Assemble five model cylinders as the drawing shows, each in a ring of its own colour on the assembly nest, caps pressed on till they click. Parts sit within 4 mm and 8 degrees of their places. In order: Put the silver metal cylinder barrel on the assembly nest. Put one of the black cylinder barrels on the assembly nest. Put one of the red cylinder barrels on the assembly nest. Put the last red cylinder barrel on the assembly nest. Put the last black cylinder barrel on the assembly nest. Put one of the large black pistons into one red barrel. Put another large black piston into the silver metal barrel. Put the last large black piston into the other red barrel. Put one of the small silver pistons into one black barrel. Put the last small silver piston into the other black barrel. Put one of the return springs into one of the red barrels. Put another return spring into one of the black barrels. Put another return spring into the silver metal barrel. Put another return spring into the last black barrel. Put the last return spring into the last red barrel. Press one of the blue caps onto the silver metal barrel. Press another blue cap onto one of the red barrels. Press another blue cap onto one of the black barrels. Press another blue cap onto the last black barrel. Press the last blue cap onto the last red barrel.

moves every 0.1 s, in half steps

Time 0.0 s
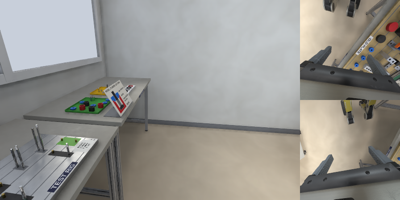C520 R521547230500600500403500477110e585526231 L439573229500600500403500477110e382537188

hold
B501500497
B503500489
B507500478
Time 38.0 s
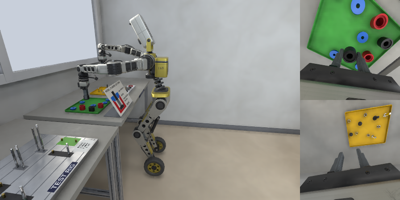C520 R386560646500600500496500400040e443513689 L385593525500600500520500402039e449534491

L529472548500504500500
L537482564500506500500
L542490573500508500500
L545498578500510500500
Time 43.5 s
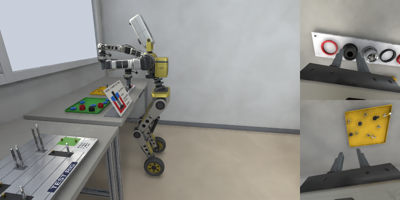C520 R386560646500600500496500400040e443513689 L449602639500600500478500402038e423540572

L500500500500500500518
L497500499
hold
L500500500
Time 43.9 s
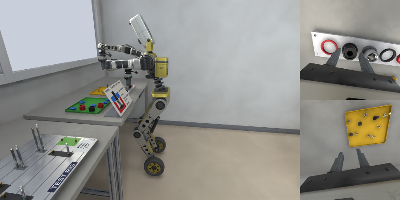C520 R386560646500600500496500400040e443513689 L449602639500600500478500402056e423540572

hold
L500494500
L500482500
L500476500
L500478500
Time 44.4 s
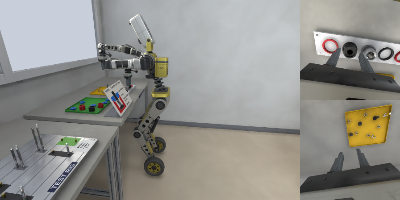C520 R386560646500600500496500400040e443513689 L449599639500600500478500402056e423538572

L500486500
L500494500
L500498500
hold
hold
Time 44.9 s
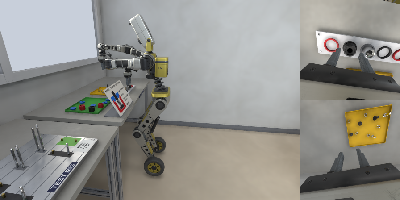C520 R386560646500600500496500400040e443513689 L449597639500600500478500402056e423537572

L497496495
L494488487
L488480474
L482476461500498500500
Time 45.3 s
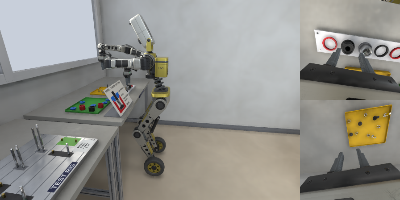C520 R386560646500600500496500400040e443513689 L447595636500600500478500402056e422536569

L474476448500496500500
L468478435500494500500
L463484424498492501500
L460492419498490501500
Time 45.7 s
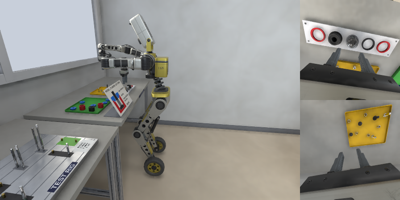C520 R386560646500600500496500400040e443513689 L441590623500600500483500402056e420533554

L459496417499490498500
L459498417499490498500
L458500415500490500500
L458500415498488501500
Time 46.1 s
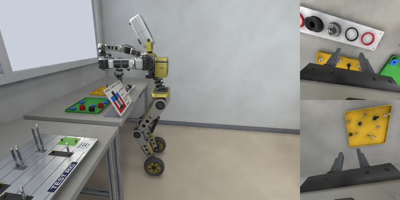C520 R386560646500600500496500400040e443513689 L432589604500600501490501400056e421533533

L459500414498488501500
L459502414500490500500
L459502417500490500500
L459502417497488499500
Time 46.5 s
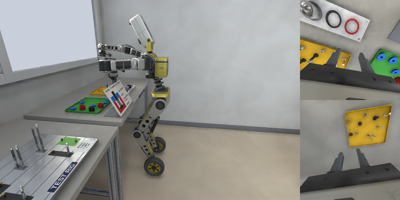C520 R386560646500600500496500400040e443513689 L423590586500600501498501400056e429533514

L459500417497488499500
L459500417500490500500
L459500417500490500500
L459500417500490500500
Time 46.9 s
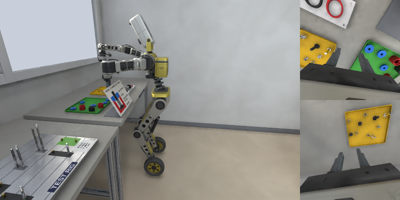C520 R386560646500600500496500400040e443513689 L414590568500600500507500400056e439534500

L458498415498488501500e544492453
L459500414498488501500
L459500417500490500500
L459500417500490500500
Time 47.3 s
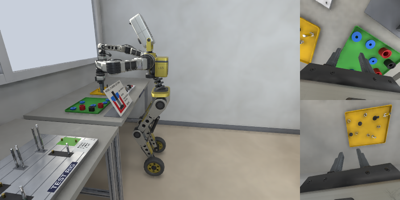C520 R386560646500600500496500400040e443513689 L406590550500600500515500401056e448533491

L458498415498490501500
L459500417498488501500
L459500417500488500500
L459500417500490500500
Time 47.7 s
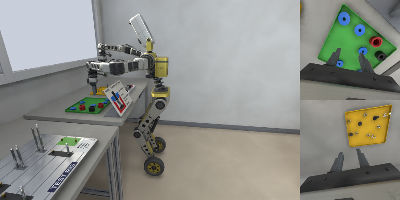C520 R386560646500600500496500400040e443513689 L397590531500600500523500403056e454533487

L460502419498490501500
L461502420498490501500
L461506425500490500500
L465512430500490500500
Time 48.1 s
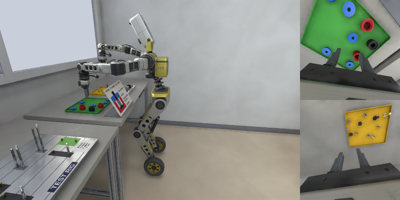C520 R386560646500600500496500400040e443513689 L389590514500600500530500405056e455534486

L471518443498492501500
L477524457498494501500
L486534471
L492542484
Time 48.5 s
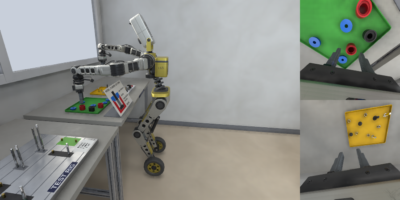C520 R386560646500600500496500400040e443513689 L384596504500600500534500406056e453535487

L497544495e497504502
L500542500
L500532500
L501526502
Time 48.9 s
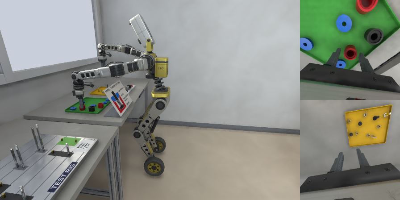C520 R386560646500600500496500400040e443513689 L383604503500600500534500406056e453537488

L501516502
L500506500
hold
L500500500500498500494
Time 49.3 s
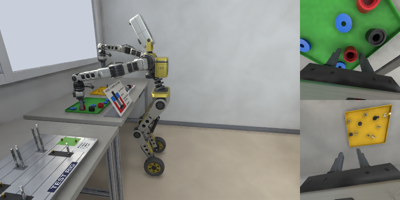C520 R386560646500600500496500400040e443513689 L383606503500600500534500406056e452537488

hold
L500500500500500500500
L500500500500500500494
hold
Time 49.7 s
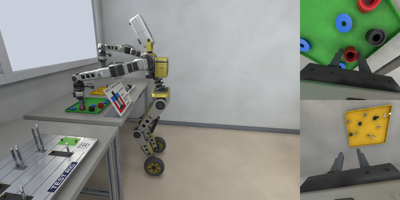C520 R386560646500600500496500400040e443513689 L383606503500600500535500406044e452537488

L500500500500500500494
hold
L500500500500500500494
hold
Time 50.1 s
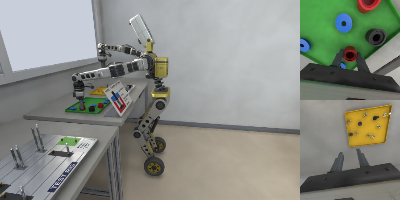C520 R386560646500600500496500400040e443513689 L383606503500600500535500406038e452537488

hold
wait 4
L500488500
L500474500
L500458500
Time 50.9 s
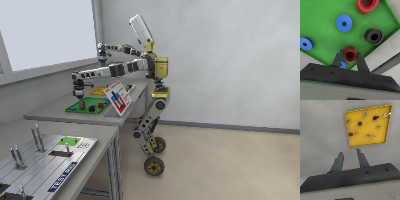C520 R386560646500600500496500400040e443513689 L383603503500600500535500406038e453537488

L500450500
L504452507500502500500
L508458521500504500500
L517466537500506500500
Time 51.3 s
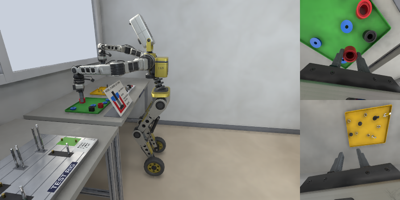C520 R386560646500600500496500400040e443513689 L385593506499600500533500406038e454534487

L522472550500508500500
L529482564500510500500
L535490577502512499500
L538496582502514499500
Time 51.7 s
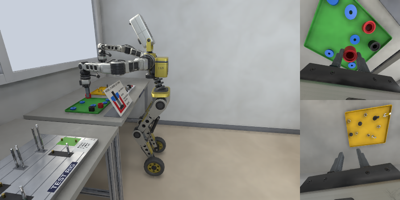C520 R386560646500600500496500400040e443513689 L391589521499600500526500403038e455533486

L538500585502514499500
L537502588500514500500e480494510
L537500588499514498500
L539498587502514499500
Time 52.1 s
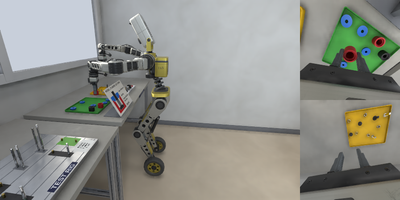C520 R386560646500600500496500400040e443513689 L399589540500600499515499401038e451533489

L541500586502514499500
L539500587500514500500
L539498587500514500500
L541500586502514499500e458496539
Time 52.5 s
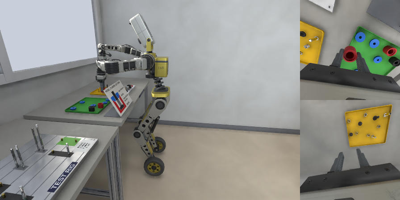C520 R386560646500600500496500400040e443513689 L408589559500600500505500400038e444533495

L541502586502512499500
L539500587500512500500
L538500585500514500500
L538500585502514499500
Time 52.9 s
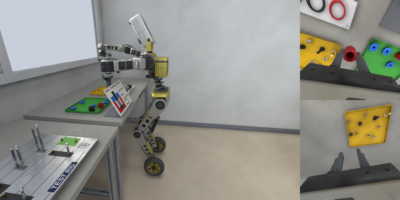C520 R386560646500600500496500400040e443513689 L416590577500600499495499400038e434533506

L539500584502514499500
L541500586500514500500e458496575
L541500586500514500500
L539498587500514500500
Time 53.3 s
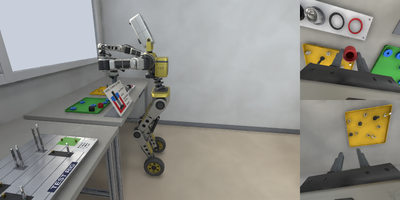C520 R386560646500600500496500400040e443513689 L425590596500600499485499401038e425533522

L539500587502514499500
L538500585502514499500
L538500585502514499500
L538500585501512502500
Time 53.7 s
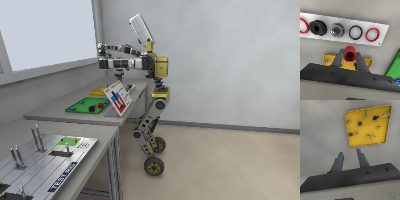C520 R386560646500600500496500400040e443513689 L433590614501600500474500403038e420533541

L541500586501512502500
L541498586500514500500
L539498587502514499500
L538500585503514501500
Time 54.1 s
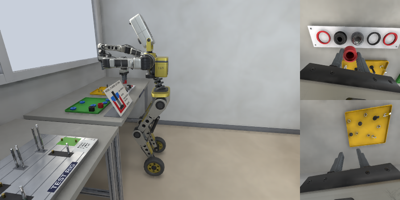C520 R386560646500600500496500400040e443513689 L441589633500600500465500406038e420534562

L537504583501514502500
L535508577500512500500
L533512569502512499500
L527516557502510499500
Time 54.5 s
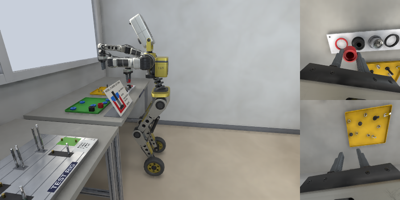C520 R386560646500600500496500400040e443513689 L448591649500600500456500410038e426534579

L520522546500508500500
L513528532
L508530516501502502500
L502528506
